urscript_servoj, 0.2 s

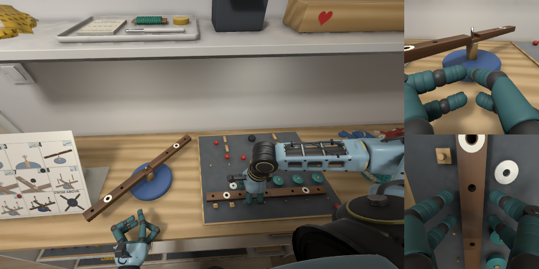R joints 38 84 -72 132 63 -69 72, 306 -299 33, 0 1 -100, 94 -35 0, 42, tips 19 -29 131, 19 29 131, -19 29 131, -19 -29 131. L joints -44 3 -18 116 -19 14 98, 375 70 72, 94 -34 -5, -34 -94 0, 0, tips 1 0 132, 19 -13 106, -19 -13 105, -19 13 105. Torso joints 723. Base. Head -24 46. Camera 125 -34 624, 64 -28 -72, -41 -91 0
servoj([0.6663, 1.4614, -1.2480, 2.3001, 1.0990, -1.2072, 1.2634]) # right
rq_move(159) # right
set_thumb([0.019, -0.029, 0.131]) # right
set_index([0.019, 0.029, 0.131]) # right
set_middle([-0.019, 0.029, 0.131]) # right
set_ring([-0.019, -0.029, 0.131]) # right
servoj([-0.7655, 0.0451, -0.3153, 2.0272, -0.3332, 0.2439, 1.7102]) # left
rq_move(255) # left
set_thumb([0.001, 0.000, 0.132]) # left
set_index([0.019, -0.013, 0.106]) # left
set_middle([-0.019, -0.013, 0.105]) # left
set_ring([-0.019, 0.013, 0.105]) # left
set_torso([0.723])
set_base([0.000, 0.000, 0.0000])
set_head([-0.4197, 0.7991])

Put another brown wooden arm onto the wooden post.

servoj([0.6551, 1.4577, -1.2563, 2.2894, 1.0838, -1.1916, 1.2628]) # right
rq_move(160) # right
set_thumb([0.019, -0.030, 0.131]) # right
set_thumb([0.002, 0.000, 0.133]) # left
set_middle([-0.019, -0.013, 0.106]) # left
set_ring([-0.019, 0.013, 0.106]) # left
set_base([0.000, 0.000, 0.0001])
